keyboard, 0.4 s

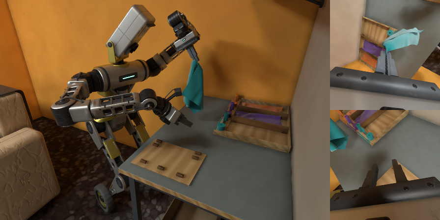R 85 408 729, 70 62 34, 44 0 -90, 36. L 148 208 986, 48 85 -22, -77 53 35, 2. Base. Camera 1321, 0 44 90, 100 1 0

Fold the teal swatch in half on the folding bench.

R> a12 r24 w35 i2 e3 l6 L> d13 r5 s8 q7 x2
